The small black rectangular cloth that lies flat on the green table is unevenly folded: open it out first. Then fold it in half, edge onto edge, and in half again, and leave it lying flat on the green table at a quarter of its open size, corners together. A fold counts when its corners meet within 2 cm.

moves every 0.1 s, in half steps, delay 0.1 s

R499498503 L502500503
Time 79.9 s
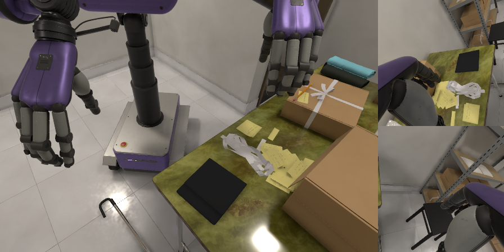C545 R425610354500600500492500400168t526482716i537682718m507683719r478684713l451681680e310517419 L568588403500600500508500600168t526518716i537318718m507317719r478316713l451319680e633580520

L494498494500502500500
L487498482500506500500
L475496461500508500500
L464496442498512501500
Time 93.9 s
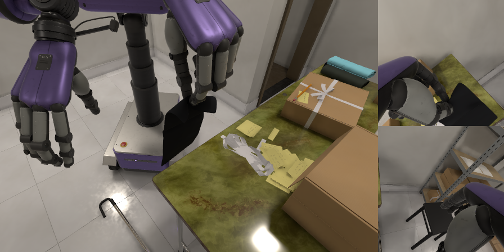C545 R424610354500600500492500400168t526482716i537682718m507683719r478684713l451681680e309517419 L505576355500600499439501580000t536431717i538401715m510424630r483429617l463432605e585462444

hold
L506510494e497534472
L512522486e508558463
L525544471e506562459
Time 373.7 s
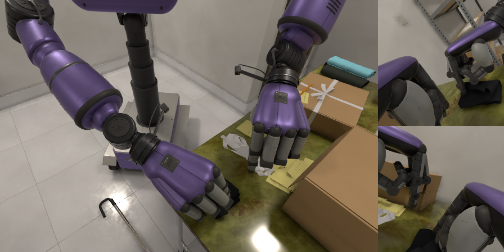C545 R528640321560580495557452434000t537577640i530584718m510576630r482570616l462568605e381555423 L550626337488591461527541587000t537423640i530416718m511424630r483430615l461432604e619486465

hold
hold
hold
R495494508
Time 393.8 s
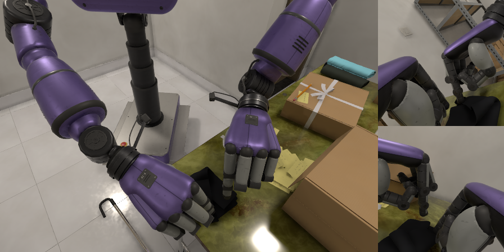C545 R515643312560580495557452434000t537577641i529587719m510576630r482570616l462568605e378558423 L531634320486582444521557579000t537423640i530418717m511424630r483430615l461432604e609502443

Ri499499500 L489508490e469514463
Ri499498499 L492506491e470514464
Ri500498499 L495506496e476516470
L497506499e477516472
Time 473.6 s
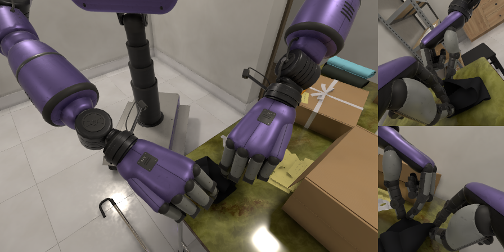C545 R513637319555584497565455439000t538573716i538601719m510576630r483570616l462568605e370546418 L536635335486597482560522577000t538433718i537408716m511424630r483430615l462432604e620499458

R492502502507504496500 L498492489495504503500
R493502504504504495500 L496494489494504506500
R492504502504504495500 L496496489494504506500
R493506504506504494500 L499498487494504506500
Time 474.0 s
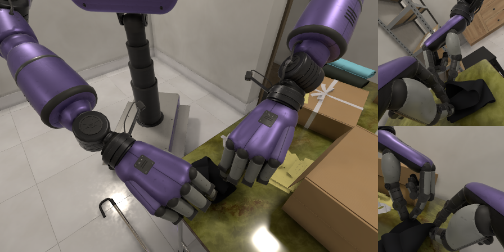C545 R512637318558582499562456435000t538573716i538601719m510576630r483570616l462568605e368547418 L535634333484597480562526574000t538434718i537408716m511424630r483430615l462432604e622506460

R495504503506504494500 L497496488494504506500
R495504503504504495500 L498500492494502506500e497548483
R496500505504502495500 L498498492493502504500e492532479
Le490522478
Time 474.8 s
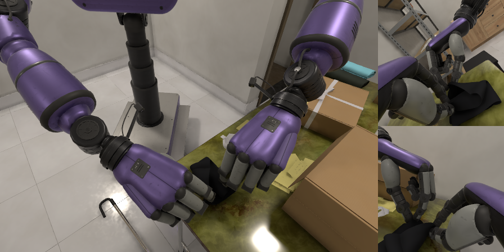C545 R512638318561579501558456431000t538573716i538601719m510576630r483570616l462568605e366551418 L534634328480595477564531570000t538434718i537408716m511424630r483430615l462432604e625515461

hold
hold
hold
L499498503502500499500
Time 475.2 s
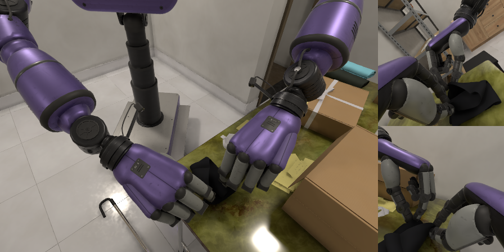C545 R512638318561579501558456431000t538573716i538601719m510576630r483570616l462568605e366551418 L534634328480595477564531570000t538434718i537408716m511424630r483430615l462432604e625515461

L500502504503500498500
L500508504504500495500
L501510506504500495500
L502510508504500495500
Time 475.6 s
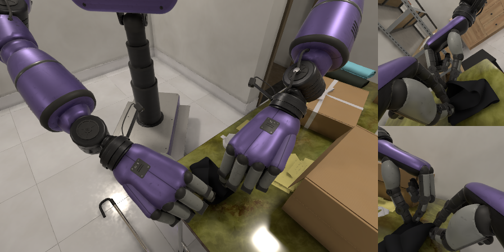C545 R512638318561579501558456431000t538573716i538601719m510576630r483570616l462568605e366551418 L534636329481596479565528571000t538434718i537408716m511424630r483430615l462432604e623513459

L505510509504500495500
L503508505504500495500
L503508505504500495500
L503506505
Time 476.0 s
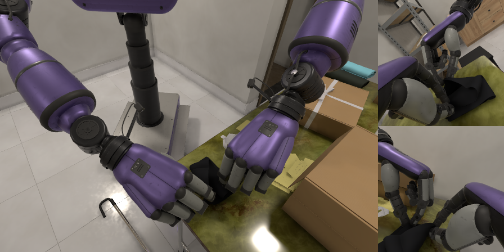C545 R512638318561579501558456431000t538573716i538601719m510576630r483570616l462568605e366551418 L535639330484597482565524572000t538434718i537408716m511424630r483430615l462432604e621511456

L503504505501500497500
hold
hold
hold
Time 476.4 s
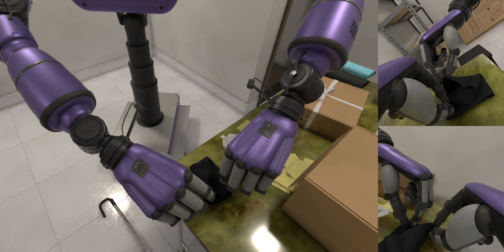C545 R512638318561579501558456431000t538573716i538601719m510576630r483570616l462568605e367551418 L535640330485597483565523572000t538433718i537408716m511424630r483430615l462432604e620509455

Lt499502500i499493501
hold
Li499493501
Li500491502
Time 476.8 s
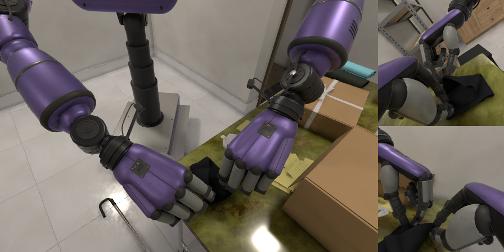C545 R512638318561579501558456431000t538573716i538601719m510576630r483570616l462568605e366551418 L535640330485597483565523572000t537433718i536402717m511424630r483430615l462432604e620509455

Li501491502
Li501491502
hold
hold
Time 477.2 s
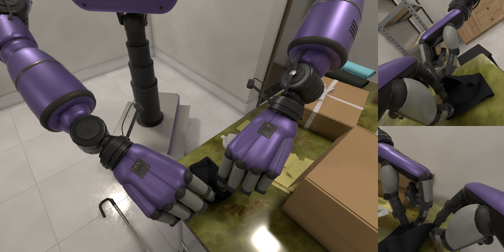C545 R512638318561579501558456431000t538573716i538601719m510576630r483570616l462568605e366551418 L535640331485597483566523572000t537433718i537392719m511424630r483430615l462432604e620509455

hold
L499494503i500499500
L500488504
L503476505498500501500
L509468507
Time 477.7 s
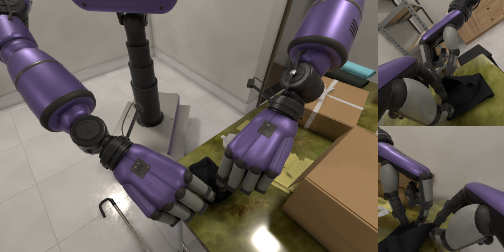C545 R512638318561579501558456431000t538573716i538601719m510576630r483570616l462568605e367551418 L535639331485597483565523572001t537434718i537390719m511424630r483430615l462432604e620508455

L516466511497502502500
L520468514496506505500
L523478515496508505500
hold
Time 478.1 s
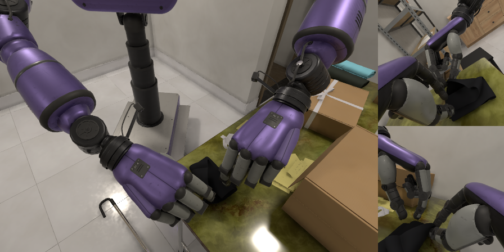C545 R512638318561579501558456431000t538573716i538601719m510576630r483570616l462568605e367551418 L537633332483596480566526570002t537435718i537389719m511424630r483430615l462432604e624509462

hold
hold
hold
R499500505
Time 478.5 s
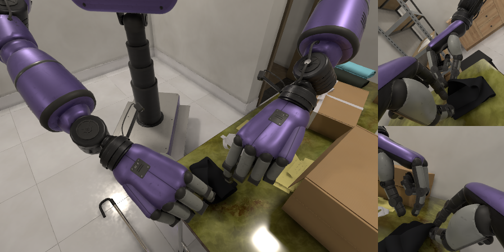C545 R512638318561579501558456431000t538573716i538601719m510576630r483570616l462568605e366551418 L539632333481596480568528568002t537435718i537389719m511424630r483430615l462432604e626512464

hold
R497500506 L498496504
R497498506 L504492507498502501500
L515486510498504504500
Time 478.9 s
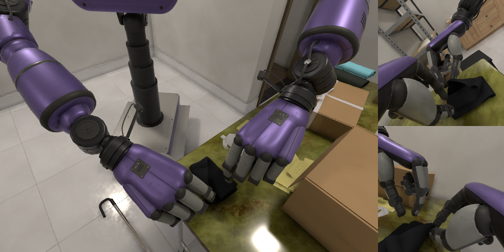C545 R512638318561579501558456431000t538573716i538601719m510576630r483570616l462568605e366551418 L539632333481596480567528569002t537435718i537389719m511424630r483430615l462432604e626512464

L527482510497506506500e506534503
L533484509495506508500e505534501
L529488506494504506500e502524499
L522492506498502504500e496514489
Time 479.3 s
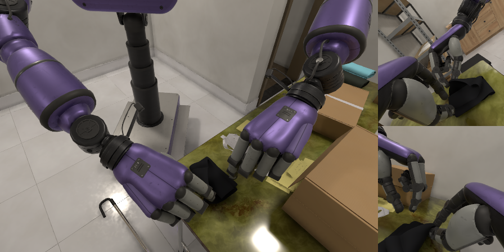C545 R512637318561579501558456431000t538573716i538601719m510576630r483570616l462568605e367550418 L543629334477595478569532565002t537435718i537389719m511424630r483430615l462432604e630516470

L510496506e490508478
Le486506469
hold
hold
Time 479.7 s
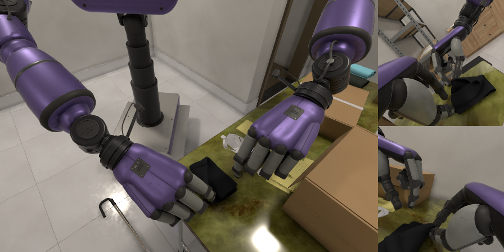C545 R512638319561579501558456431000t538573716i538601719m510576630r483570616l462568605e366550418 L546629335475594477569534564002t537435718i537389719m511424630r483430615l462432604e631518472

L503500505500500500500
hold
hold
hold
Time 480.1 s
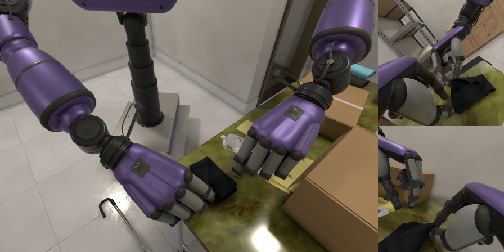C545 R512638318561579501558456431000t538573716i538601719m510576630r483570616l462568605e367550419 L546629334475594477569534564002t537435718i537389719m511424630r483430615l462432604e631519472

hold
R499498505498500501500 L502492503498498501500e485496471
R501492509495498503500 L503488505498496501500
R502488511493498504500 L504484507497496502500
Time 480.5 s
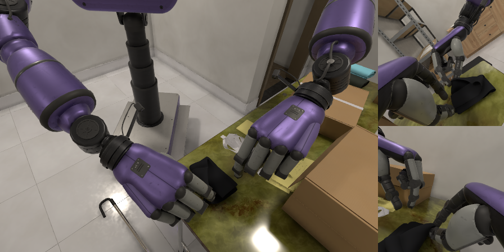C545 R512637318561579500558456432000t538573716i538601719m510576630r483570616l462568605e366550418 L546628334474594477569535564002t537435718i537389719m511424630r483430615l462432604e631518472

R504486511494498506500 L505482509497496502500
R506488510494498506500 L506484510497494502500e494492490
R507486512492496507500 L508480509498492504500
R509486516490496506500 L508478509498492504500
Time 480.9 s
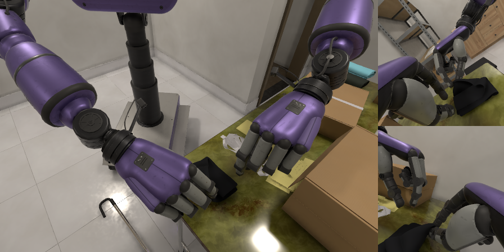C545 R513635319558581498561454435000t538573716i538601719m510576630r483570616l462568605e366547418 L546625335474593473565538566002t537435718i537389719m511424630r483430615l462432604e633517476

R515482517490496506500 L509478511498494504500
R517488520491494508500 L507480512498494504500
R518490519490494506500 L510480513497492502500
R520492523490494506500 L510480513497492502500
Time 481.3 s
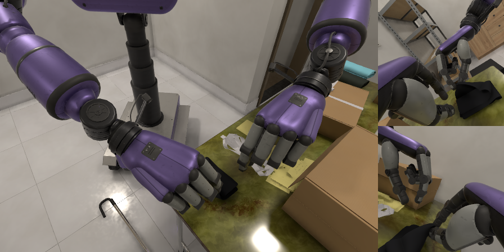C545 R516632322554584493565453441000t538573716i538601719m510576630r483570616l462568605e367542417 L548621336472591469560541568002t537435718i537389719m511424630r483430615l462432604e635518482

R520496523488494507500 L507478512495492503500
R519496517490494506500 L509482511497494502500
R516500516491494505500 L508484509498494501500
R514502515493496504500 L507482508499496503500
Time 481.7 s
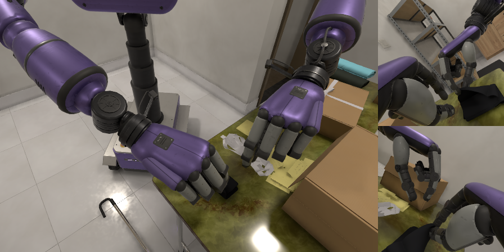C545 R521631325550586489570452448000t538573716i538601719m510576630r483570616l462568605e370540418 L549618338473589464555545571002t537435718i537389719m511424630r483430615l462432604e637520488

R515502517493496504500 L506486510499498503500
R514502515493498504500 L506486510498498501500
R510502513495498503500 L505488509498498501500
R502502508 L504490507500498500500
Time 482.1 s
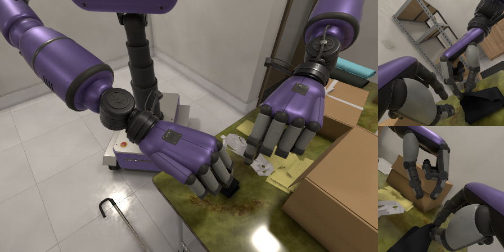C545 R524632327547587485574452453000t538573716i538601719m510576630r483570616l462568605e372540418 L550616338472588462552547571002t537435718i537389719m511424630r483430615l462432604e638521491

hold
hold
hold
R503498505 L505490509
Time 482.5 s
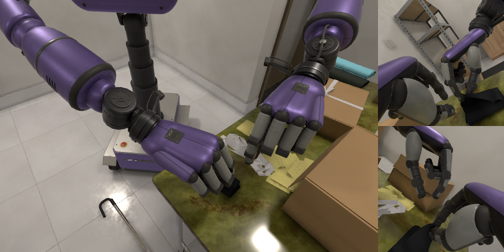C545 R524632328547587485574452453000t538573716i538601719m510576630r483570616l462568605e373540418 L550616338472588462551547572002t537435718i537389719m511424630r483430615l462432604e638521491

R507498508498498501500 L507490512
R511500510497498502500 L509490516498500501500
R511500510496500500500 L512492516
R512502509497500502500 L512490516498500501500
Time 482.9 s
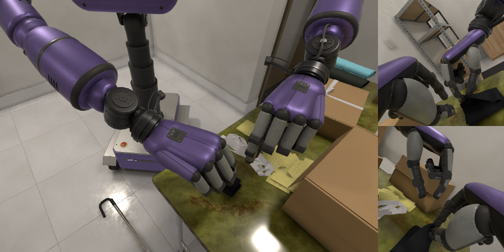C545 R526632329547587485575452455000t538573716i538601719m510576630r483570616l462568605e374540419 L551615339472588461551548572002t537435718i537389719m511424630r483430615l462432604e639522493

R512502509497498502500 L510488517498500501500
R512502509496498500500 L511490519
R509506511497500502500 L512488516498500501500
R508506509497500502500 L509488516
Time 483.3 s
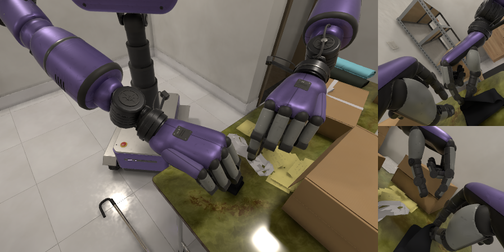C545 R529633330546587483576451457000t538573716i538601719m510576630r483570616l462568605e377541420 L552615341471587460551549571002t537435718i537389719m511424630r483430615l462432604e640525497

R508504509496498500500 L512490516500500500500
R506506510496498500500 L509488516
R504504507 L506490515500500500500
L505490513
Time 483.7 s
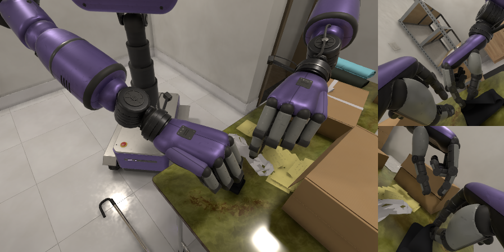C545 R531635331545587481577451459000t538573716i538601719m510576630r483570616l462568605e378542420 L553615342470586459550551570002t537435718i537389719m511424630r483430615l462432604e641527500

R500500504500500500500
R499500505
hold
Rt498494502i498505500
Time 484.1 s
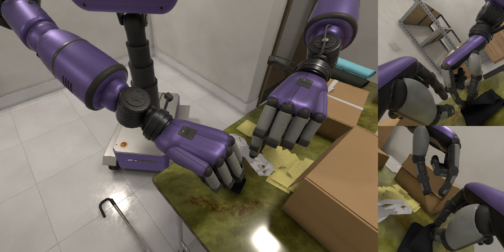C545 R531635331545587481577451459000t538573716i538601719m510576630r483570616l462568605e378542420 L554615343470586459550551570002t537435718i537389719m511424630r483430615l462432604e641528500

hold
Ri498505500
Ri499505500
Ri499505500
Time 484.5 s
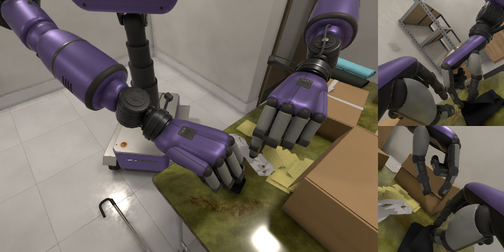C545 R531635331545587481577451459000t537568718i536605719m510576630r483570616l462568605e378543420 L554615343470586459550551570002t537435718i537389719m511424630r483430615l462432604e641528500

Ri499505500
Ri500505500
Ri500505500
Ri500506500
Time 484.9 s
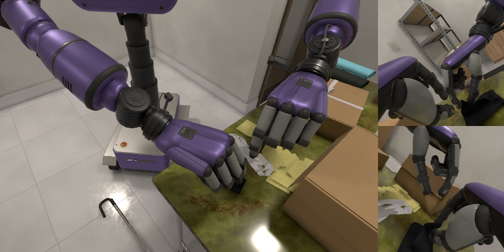C545 R531635331545587481577451459001t537567718i535612719m510576630r483570616l462568605e378543420 L554615343470586459550551570002t537435718i537389719m511424630r483430615l462432604e641528500

Ri500507500
Ri500508500
Ri500508500
Ri500509501
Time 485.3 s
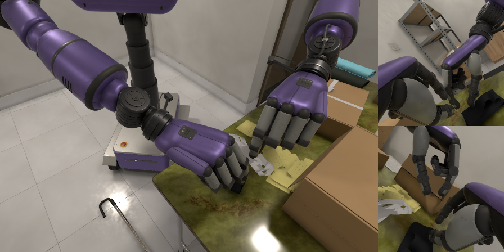C545 R531635331545587481577451459005t537567718i535620719m510576630r483570616l462568605e378543420 L554615343470586459550551570002t537435718i537389719m511424630r483430615l462432604e641528500

Ri500510501
R498498504i501509500e531506510 L505488513
R492490502503500501500i501508500e526496508 L507486517500500500500
R487480501507502500500i501508500 L509484520
